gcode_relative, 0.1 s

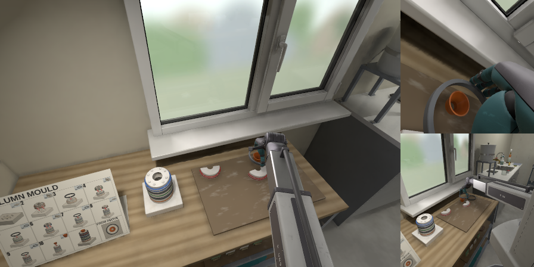R 755 197 133, 2 -9 -100, 92 40 -2, 93, tips 16 -19 118, 21 109 117, 4 110 121, -13 107 119, -29 99 100. Base. Camera 30 205 883, 68 30 -68, 40 -92 0

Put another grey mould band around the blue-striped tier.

G91 G1 X-15.1 Y17.0 Z6.0 A0.2 B0.0 C1.4 S93.1
